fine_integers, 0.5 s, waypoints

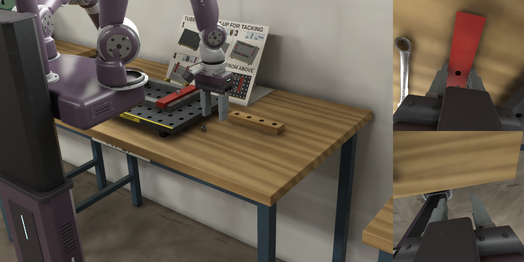R 241 -346 1032, -1 1 -100, 0 -100 -1, 48. L 516 397 882, 0 0 -100, 12 -99 0, 40. Base. Camera -758 -1143 1603, 68 59 -44, 63 -77 -5
24071,-34611,103235,-31332,57,142,4765,51634,39672,88228,-31316,-1895,-46,3967,0,0,0

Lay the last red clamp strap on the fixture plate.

24064,-34569,103249,-31331,57,139,4765,51663,39580,96532,-31331,-1767,-8,2947,-1,-3,0
